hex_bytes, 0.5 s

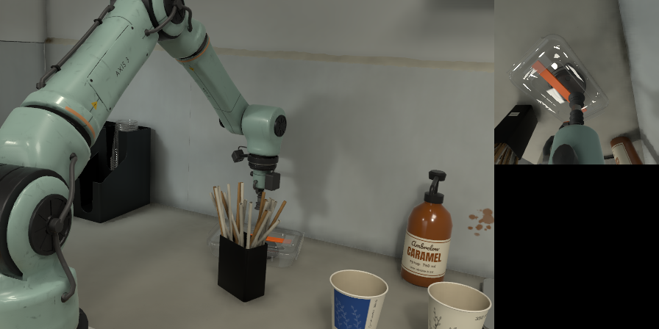R 48 357 1051, 0 100 0, 61 0 79, 40. Camera 451, 1 24 97, 100 -5 0

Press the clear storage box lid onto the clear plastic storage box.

7CF6645F6800800800000
